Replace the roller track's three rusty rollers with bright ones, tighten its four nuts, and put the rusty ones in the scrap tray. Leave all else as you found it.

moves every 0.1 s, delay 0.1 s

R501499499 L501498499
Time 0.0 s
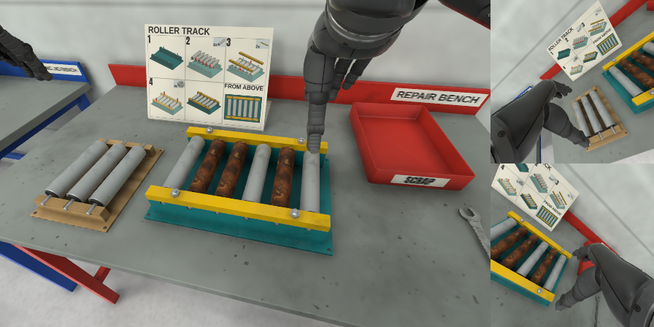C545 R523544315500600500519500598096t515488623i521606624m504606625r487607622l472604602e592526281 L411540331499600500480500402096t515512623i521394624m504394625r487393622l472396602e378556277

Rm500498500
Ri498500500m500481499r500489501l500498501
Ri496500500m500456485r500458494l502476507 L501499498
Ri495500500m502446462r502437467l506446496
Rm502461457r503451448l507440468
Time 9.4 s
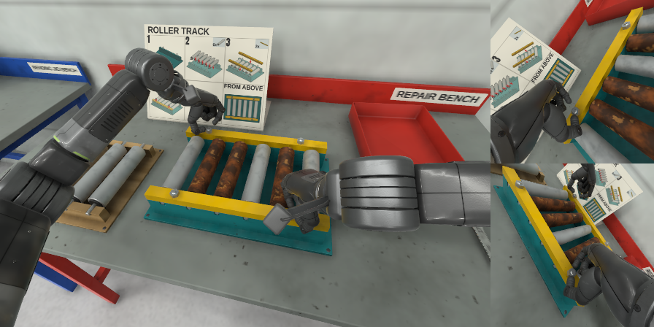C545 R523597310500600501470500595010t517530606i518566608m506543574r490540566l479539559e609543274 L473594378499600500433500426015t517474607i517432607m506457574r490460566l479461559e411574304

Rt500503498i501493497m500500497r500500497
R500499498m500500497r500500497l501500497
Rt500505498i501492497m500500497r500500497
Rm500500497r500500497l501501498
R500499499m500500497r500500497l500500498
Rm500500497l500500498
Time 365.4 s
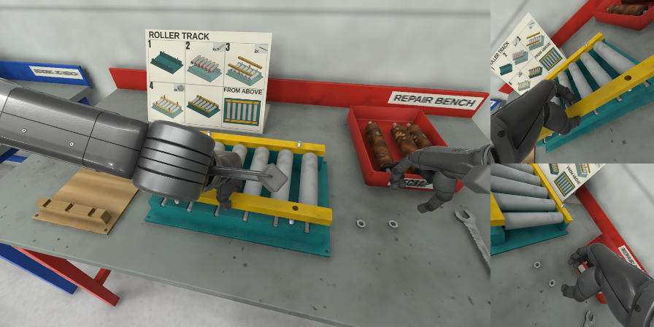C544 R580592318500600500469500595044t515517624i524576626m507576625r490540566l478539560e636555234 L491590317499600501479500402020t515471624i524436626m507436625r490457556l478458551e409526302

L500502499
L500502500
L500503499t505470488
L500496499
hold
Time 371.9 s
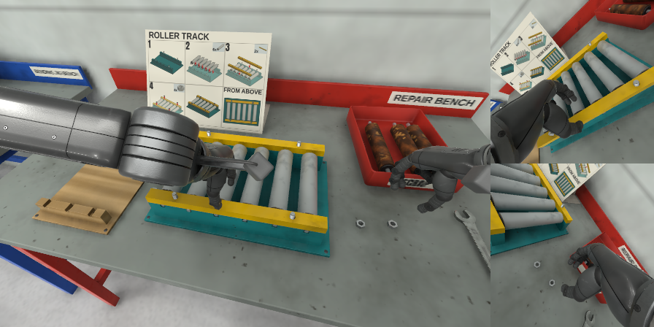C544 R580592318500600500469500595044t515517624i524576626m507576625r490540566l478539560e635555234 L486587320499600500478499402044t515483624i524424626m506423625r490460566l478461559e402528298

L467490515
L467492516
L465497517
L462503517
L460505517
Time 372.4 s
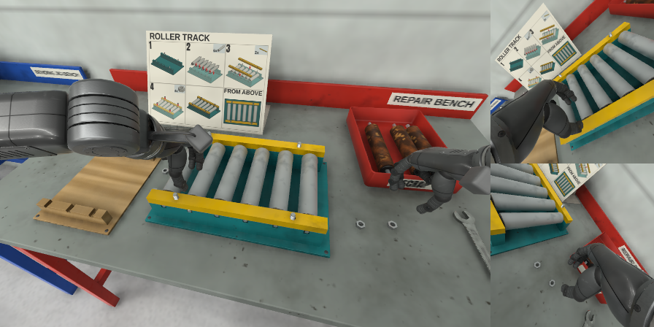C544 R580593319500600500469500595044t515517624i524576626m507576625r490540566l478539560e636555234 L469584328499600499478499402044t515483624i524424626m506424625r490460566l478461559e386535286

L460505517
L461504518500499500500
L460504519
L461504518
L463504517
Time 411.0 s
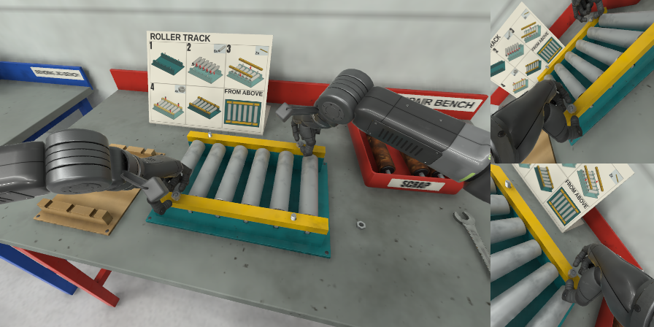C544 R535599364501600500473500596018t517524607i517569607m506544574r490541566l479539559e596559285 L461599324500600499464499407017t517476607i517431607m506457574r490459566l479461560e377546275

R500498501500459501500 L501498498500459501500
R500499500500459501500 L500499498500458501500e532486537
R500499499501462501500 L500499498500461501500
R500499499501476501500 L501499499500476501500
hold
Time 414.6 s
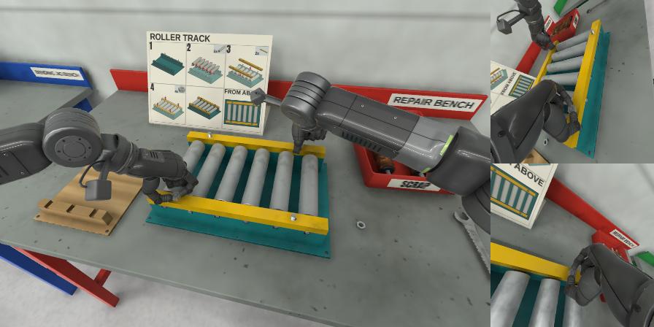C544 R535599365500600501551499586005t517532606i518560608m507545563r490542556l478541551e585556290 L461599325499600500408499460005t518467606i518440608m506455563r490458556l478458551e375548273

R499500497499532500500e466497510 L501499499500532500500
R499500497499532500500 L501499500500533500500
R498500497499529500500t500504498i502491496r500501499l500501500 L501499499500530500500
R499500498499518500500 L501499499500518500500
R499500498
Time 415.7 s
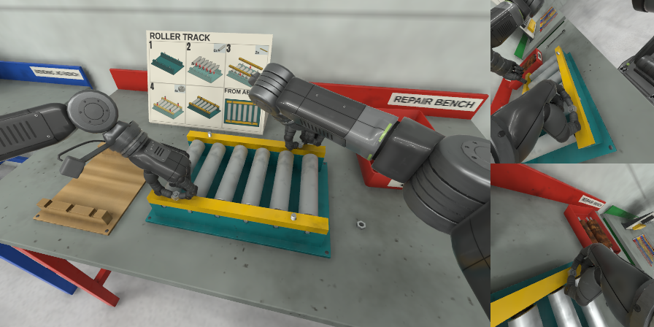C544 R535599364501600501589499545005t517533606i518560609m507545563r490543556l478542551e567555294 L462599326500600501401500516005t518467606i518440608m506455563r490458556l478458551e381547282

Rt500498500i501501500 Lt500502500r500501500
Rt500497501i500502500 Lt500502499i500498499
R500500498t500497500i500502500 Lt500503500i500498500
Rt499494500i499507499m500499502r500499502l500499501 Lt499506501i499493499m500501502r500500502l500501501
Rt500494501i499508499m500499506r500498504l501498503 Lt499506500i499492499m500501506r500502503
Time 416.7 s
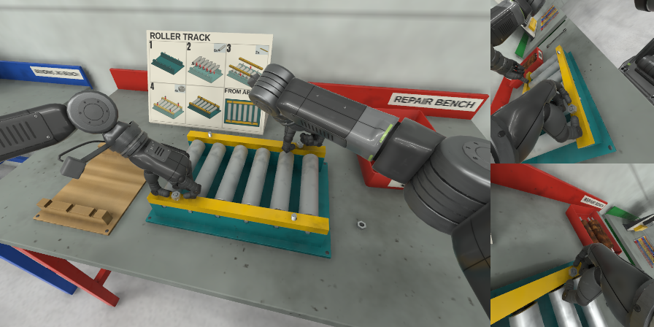C544 R534599364500600500587500549018t517524606i517570608m507544573r490541564l478540556e567555294 L462599326500600501401500511017t517476607i517430608m506457572r490460562l478460556e381547281

R503498499500460500500r500500502e541499491 L500498498500460500500m500500501r500500502l501500502
R502498499500459501500l501500501 L500498498500459500500r500500502l501500502
R501498500500459501500 L500498498500458500500r500500502e493497487
R501499500500459501500 L500499498500458500500
R501499500500459501500l500499501 L500498498500459500500l500501501
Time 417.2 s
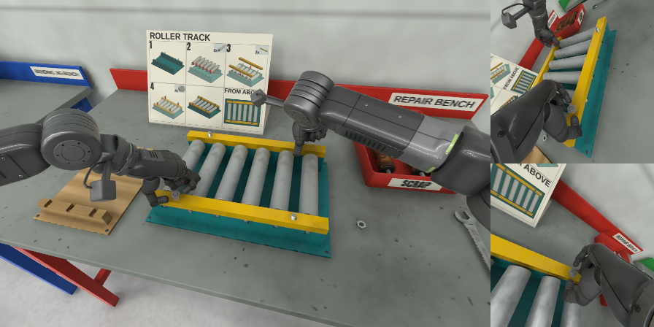C544 R535599364500600500540500592018t517524606i517570608m507544574r490540566l479540559e586556289 L461599325499600500414499449017t517476607i517430608m506457574r490460565l479460559e375547272

R501499500500459501500e524505489 L500499498500459500500
R500498500501458501500 L500499499500458500500
R500498501501459501500 L500498499500458500500e516489525
R500499501500459501500 L500498499500458501500
R500499500500459500500 L500498499500458501500
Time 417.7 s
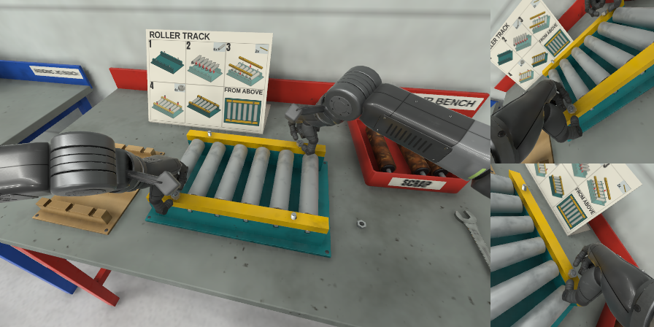C544 R535598364500600500467500594018t517524606i517570608m507544574r490540566l479539559e597558284 L461599324500600499471499404017t517476607i517430608m506457574r490460566l479461560e378544277

R500498500500458500500 L501498498500458501500
R500499499500462501500e483504507 L501499498500462501500
R500499499501477501500 L501499499500477501500
R500498499
hold
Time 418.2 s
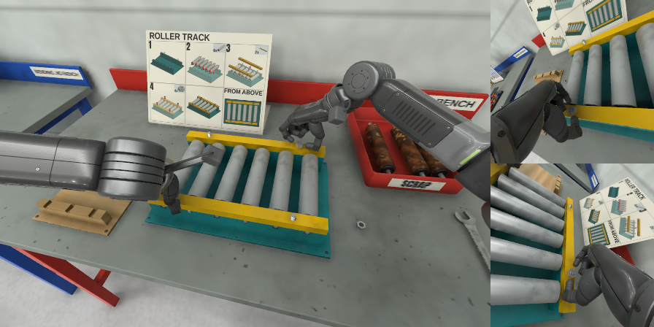C544 R534599364499600500416499555018t517524606i517570608m507544574r490540566l479539559e592561286 L461599323500600500535500406017t517476607i517430608m506457574r490460566l479461560e392538293

R500498499500500500500
hold
R501499499t500503500i500496500 Lt501497500i501504500
Rt501505500i501495500 Lt501495500i501505500
Ri501495500 Li501505500
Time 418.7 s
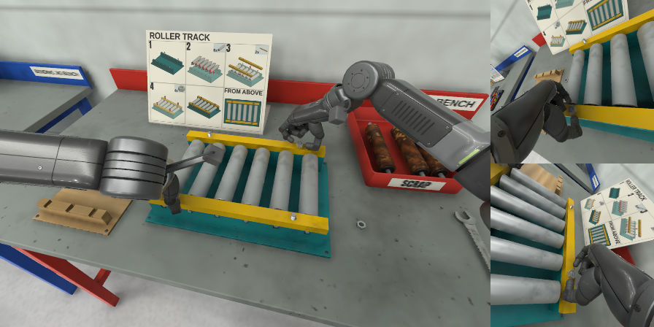C544 R534599364499600500416499555016t517525606i517568608m507544574r490540566l479539559e592561286 L461599323500600499535499406015t517474607i517433608m506457574r490460566l479461560e392538293

Rt500503500i501495500 L500498498i500505500
Ri501495500 Lt500498500i500505500
Rt500502500i501495500 Lt500498500i501505500
Rt500503500i500495500 Lt500497500i501505500
Ri500495500 Lt500497500i500500499
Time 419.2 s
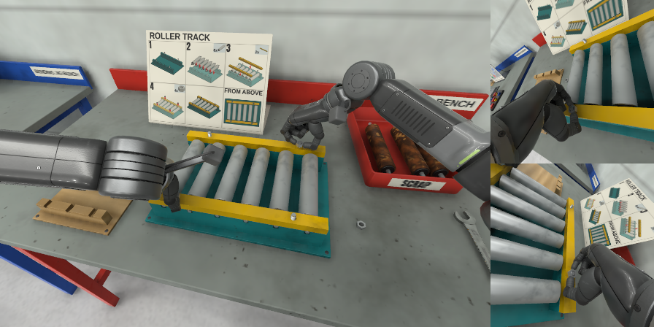C544 R535599364499600500416499555007t517530607i519560608m507544574r490540566l479539559e592561286 L461599323500600499535499406006t518469607i518439609m507457574r490460566l479461560e392538293

Rt500501499i500498498 Lt500500499i500502498
Rt501503498i501496497m500500498r500500498l500501498 Lt500498498i500505497m500500498r500499498l500499498
Rt501505497i501494496m500500497r500500497l501500497 Lt500495497i501507497m500500497r500500497l501500497
Rm500500497r500500497l501501497 L501499499m500500497r500500497l501499497
R500499499500503500500m500500497r500500497l501501498 L501499499500503500500t500494497i501507497m500500497r500500497l501499497
R501499499500514500500m500500497r500500497l500500498 L501499499500514500500t500495498m500500497r500500497
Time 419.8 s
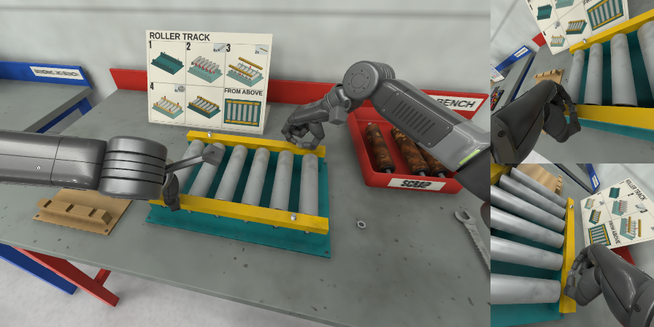C544 R535599364500600500416499555005t518532606i518559608m507544571r490540563l479539557e592561286 L461599323500600499535499406005t518468606i518440608m507457571r490460563l479461557e392538293

R501499498500525500500m500500497r500500497l500500498 L501499499500525500500m500500497r500500497l500500498
R501499498500531500500 L501499500500531500500m500500497r500500497l500500498
R501499498500532500500t499503498m500500497r500501497l500501498 L501499500500532500500e475509473
R501499498500532500500 L501499499501532500500m500500497r500499497l500499498
R500499498500532500500m500500497r500501497l500501498 L501499499501532500500
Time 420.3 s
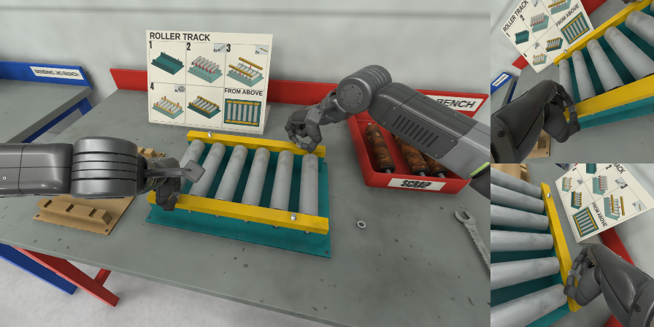C544 R535599364500600500446500584005t518532606i518560608m507544567r490540559l479540554e597559284 L461599324499600499494499400005t517468606i518440608m507457566r490460559l479460554e383542283

R500499498500533500500 L501500499500532500500
R500499498500533500500e489491506 L501500499500533499500m500499498r500499499l500499499
R500499498500532500500m500501499r500501499l500501499 L501500499500532499500
R500500497500532500500 L501500499500532500500
R500500497500532500500 L501500499500532500500m500499500r499499499
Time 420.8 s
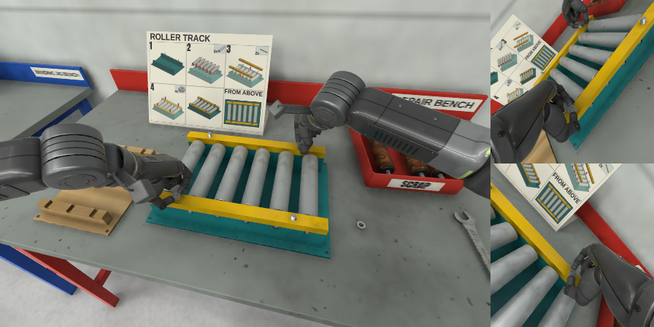C544 R535599365500600501501499600005t517532606i518560608m507544564r490542557l478541551e594556286 L461599325500600500440500420005t517468606i518440608m507456563r490458557l478458551e375547273

R500500498499532500500 L501500499500532500500
R499500498499532499500e472495512 L501500499501532500500
R499500498499532499500 L501500499501533500500e506496510
R499499497499532500500 L501500499500532500500
R499499497500532500500 L501500499500532501500
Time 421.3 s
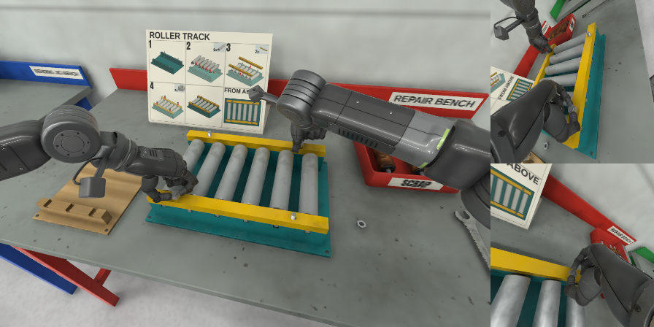C544 R535598364500600501551499586006t517532606i518560608m507545563r490542556l478542551e582553291 L461599325500600500408500460005t517468606i518440608m507455563r490458556l478458551e376547273

R499500497500532500500 L501500499500532501500
R498499497499530500500 L501499499500530500500
R498498497499519500500 L501498499500519500500
hold
L500497498
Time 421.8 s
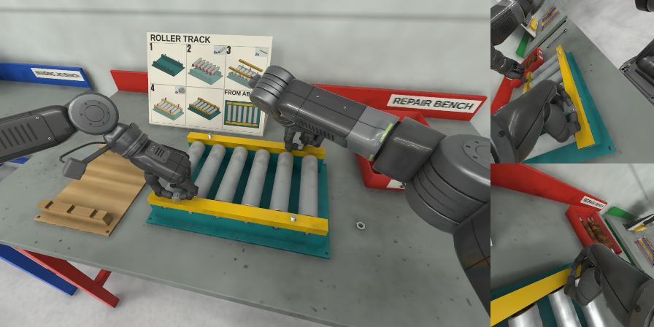C544 R535599365500600501589499546005t517533606i518561609m507545563r490542556l478542551e567555294 L462600326500600500401500515005t518468606i518440608m507455563r490458556l478458551e381547282

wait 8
R501499498500500500500
hold
Rt499502499i502492495r500501499
hold
R500498499i501493496 L500499499t500496498i501506497
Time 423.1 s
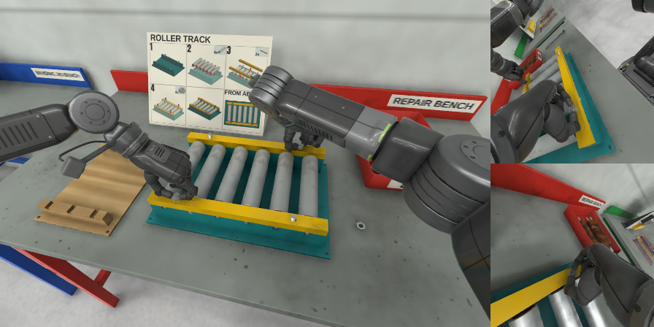C544 R535600365500600501589499545005t517532606i518560608m507545563r490543556l478542551e567555294 L462599326500600500401500516005t518468606i518440608m507455563r490458556l478458551e381547282

Rt500501499i500498499 Lt500499499i500502499
Rt500500499i499501501r500499501 Lt500501500i500499500
Rt501499500i500501500 Li500499500
Rt500497501i500502500 Lt500503500i500499499
Rt500497500i500502499 Lt500503500i500498500
Rt499494501i499506499m500500501r500500501l500500501 Lt499505500i499494500m500500501r500500501l500500501
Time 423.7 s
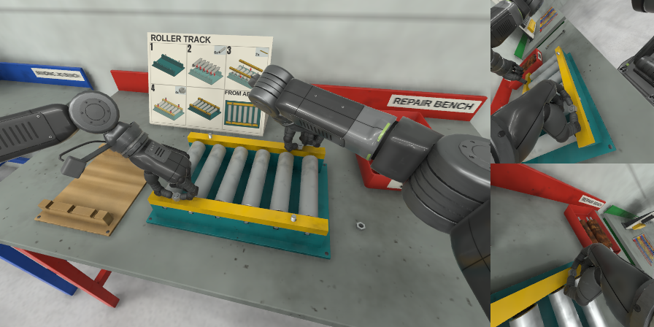C544 R535599365500600501589499545008t518531606i518562609m507545563r490542556l478542551e566555294 L462599326500600500401500516008t518469606i518438609m507455563r490458556l478458551e381547282

R501499498t499494501i499507500m500499505r500499502l500498504 Lt499506501i499492499m500501505r500500503l501502503
Rt500496500i500505500m500498507r500499506l500499503 Lt499504500i499495499m500500506r500501503l501503504
Rm500499507r500499504l501498505 Lt500502500m500500506r500502507l500501504
R501499499500498500500i500500499m499500506l500500503 L501498499500498500500m500500505l500500503
R501499499499485500500r500500502l500500502 L501498499500485500500m500501505r500500504l500500503
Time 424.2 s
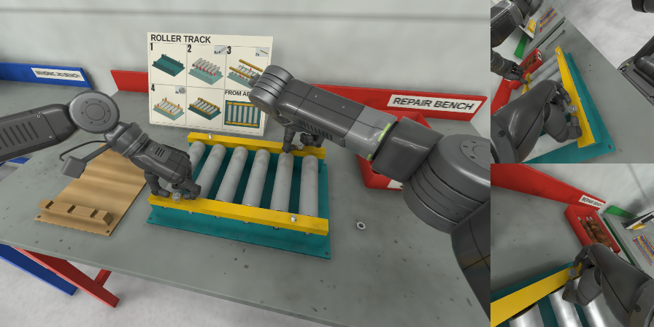C544 R535599365500600501589499545017t517524607i517570608m507543570r490541561l478540555e567555294 L462600326500600500401500516018t517476607i517430608m507455569r490459561l478460555e381547282

R501499499499469500500m500500502l500500502 L500499499500470500500r500500502
R502499499500461500500r500500502 L500499498500461500500r500500502l500500502
R502499499500459501500r500500502e540500489 L500499497501459500500
R501499500500458501500l501500501 L500499498501459500500l501500501
R501498500500459501500r500500502 L500499498500459500500l501501501
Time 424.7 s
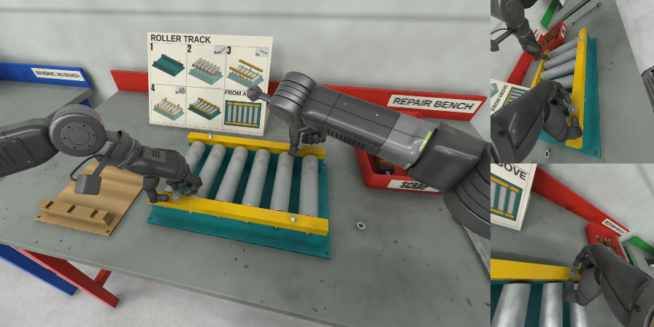C544 R535600365500600500556500583017t517524606i517569607m506543574r490541564l478540558e582555291 L462600326499600500406499465018t517476607i517430608m507456574r490460566l478460559e376548274

R501499500500459501500l500499501 L500499499500458500500
R501499501500459501500l500499501e525504489 L500499499500458500500e505494507
R501499501501458501500 L500499499500458500500
R501499500501458501500 L500498499500458500500
R500498500500459501500 L501499498500458501500
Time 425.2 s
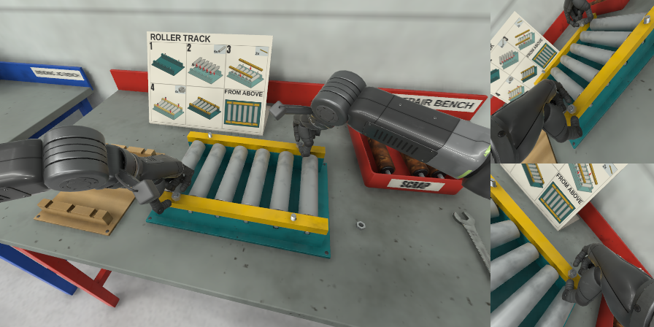C544 R535599365500600500484500599017t517524606i517569607m506543574r491540566l479539560e595557285 L461599324500600500454499411018t517476607i517430608m507456574r490460566l479461560e377546275

R500498500500459500500 L501499498500458501500
R499498501501459500500 L501499498500458501500
R500499500501460501500 L501499498500460501500e535487536
R500499499500473501500 L501499498500474501500
L500499498500489501500
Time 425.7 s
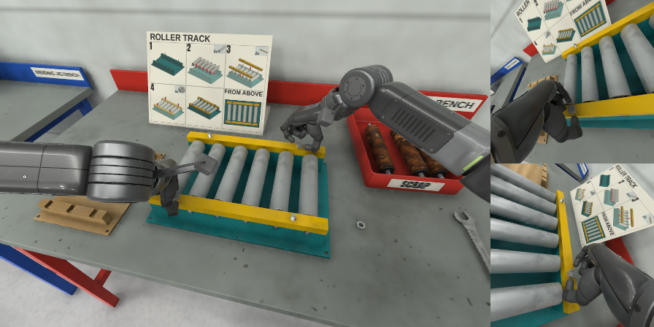C544 R535599365500600500427500568017t517524606i517569607m506543574r491540566l479539560e593561286 L461599324500600500520500402018t517476607i517430608m507456574r490460566l479461560e390541291

hold
hold
hold
Rt500502500i500498500 Lt500498500i500502500
Rt500505500i500495500 Lt501495500i501505500
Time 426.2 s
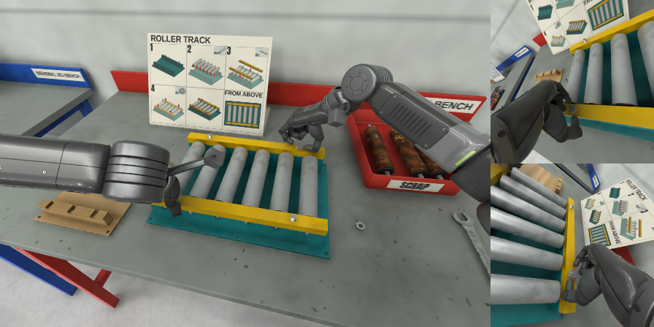C544 R535600365500600500416500555017t517524606i517569607m506543574r491540566l479539560e592562287 L461600324500600500535500407018t517476607i517430608m507456574r490460566l479461560e393540294

hold
Ri500495500 Li500505500
Rt500502500i500495500 Lt500498500i500505500
Ri500495500 Li501505500
Rt500502500i500495500 Lt500498500i501505500
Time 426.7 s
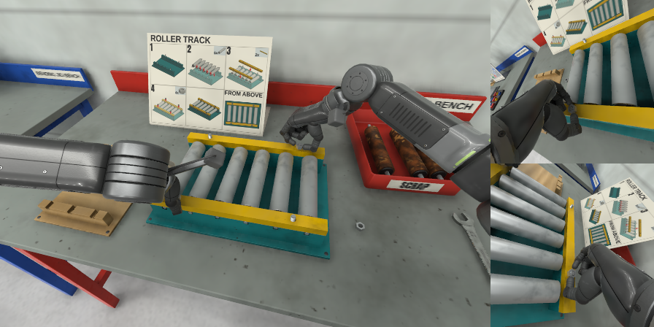C544 R535600365500600500416500555009t517529607i518563608m506543574r491540566l479539560e592562287 L461600324500600500535500406009t518471607i518437608m507456574r490460566l479461560e393540294

Rt500498500i500495500 Lt500497500i500500499
Rt500500499i500499499 Lt500496500
Rt501503498i501498498m500500499r500500499l500500499 Lt500501499i500502499
Rt501506498i501496497m500500497r500500497l501500497 Lt500499498i501505499m500500499r500500499l500500499
Rt501506498i501495497 Lt500497498i501507498m500500497r500500497l500500497
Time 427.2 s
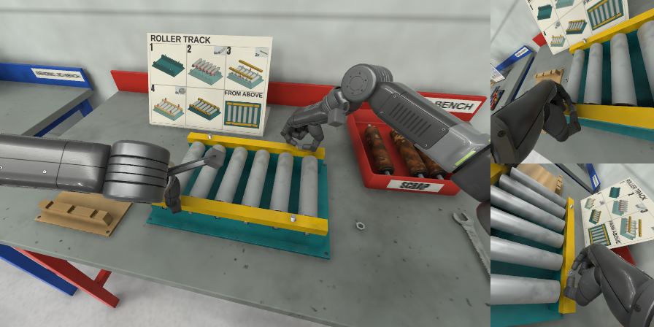C544 R535600365500600500416500555006t518531606i518559607m507543573r491540565l479539559e592562287 L461600324500600500535500406006t518469606i518438608m507456574r490460566l479461560e393540294

R500498499500501500500t500506498i501493497m500500497r499500497l501500497 L501499499500501500500t500495498i501507497l501500497
R501499499500511500500t500505498m500500497r499500497l501500497 L501499499500512500500m500500497r500500497
R501499498501524500500m500500497r500500497 L501499499500524500500t500495498i501507497m500500497r500500497l501499497
R501499498501531500500m500500497r500500497l500500498 L501498499500530500500t501495498m500500497
R501499498500532500500e510490496 L501498499500532500500m500500497r500500497l500500498
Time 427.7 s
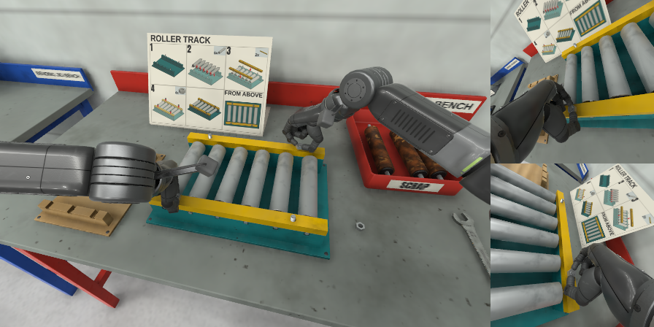C544 R535600365500600500431500572005t518532607i518560608m507543568r490540560l480539555e594561285 L461600324499600499514499401005t517468606i518440608m507456569r490460562l479461555e388542290

R501499498500532500500m500500497r500501497l500501498 L501499500500532500500m500500497r500499497l500500498e477507473
R501499498500532500500 L501499500500533499500
R501499498500532501500 L501499500500532499500m500500497r500499497l500499498
R501499498500532500500m500501498r499501499l500501499 L501499500501532500500
R500500498500532500500 L502499500501532500500
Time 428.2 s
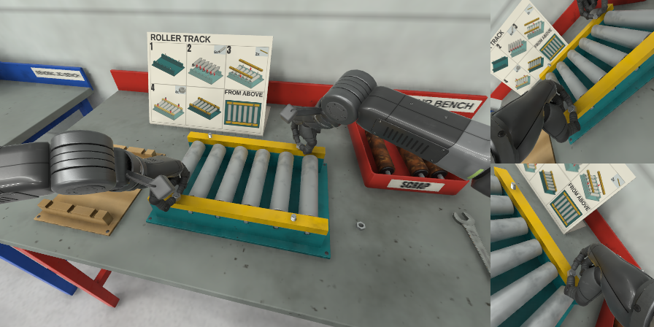C544 R535599365500600500481499598005t517532607i518560608m507544565r490541557l479540552e597557284 L461600325499600499457499410005t518468606i518440608m507456565r490459557l479460552e378546277

R500500498500532500500 L501499499500532500500m500499498r500499499l500499499
R500500498500532500500m500501499r500501499l500501499e479494510 L501499499500532500500
R500500498499533500500 L501499499501532500500
R500499498499533500500 L502499499501532500500
R499499498500532500500 L502499499500533500500e505497509
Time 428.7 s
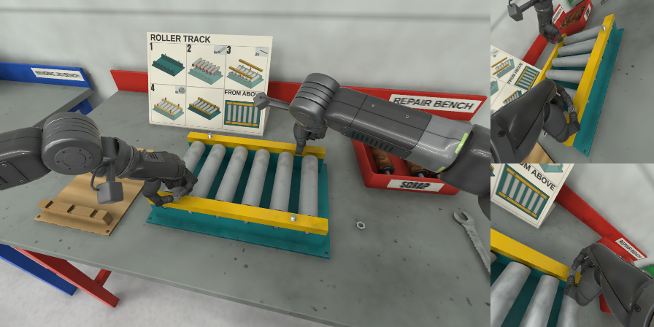C544 R535599365500600500539500592006t517532607i518560608m507545563r490542556l478542551e588554289 L461600325499600500415500448005t518468606i518440608m507455562r490458556l478459551e375548272

R499500498500532500500 L502499499500532500500
R499500498499532500500 L502499499500532500500
R499500498499532500500 L502499499500532500500
R499500498499531500500 L501499499500532500500
R499500498500521500500 L501499499501521500500e509497513
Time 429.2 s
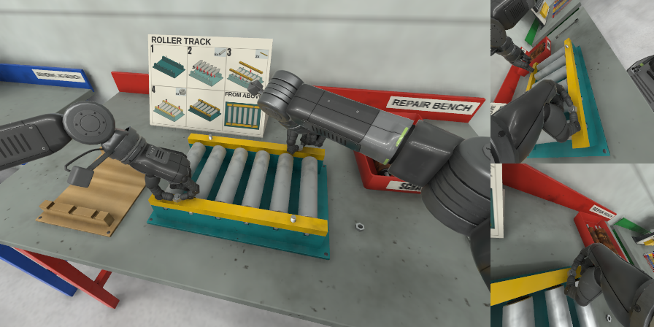C544 R535600365500600501583500556006t517532607i518560608m507545563r490542556l478542551e573555293 L462601327500600500400500503005t518468607i518440608m507455562r490458556l478459551e379548280

R499500498e488498503 L501499499500508500500
R499500498499501500500 L501499498500502500500
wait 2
Rt500503498i501494497r500501500 Lt500496498i501506498r500499499
Rt500501499i500498499 Lt500498499i500502499r500499500
Rt500499500i500501500r500499500 Lt500501500i500499500r500501500
Rt500498500i500501500r500499500 Lr500501500
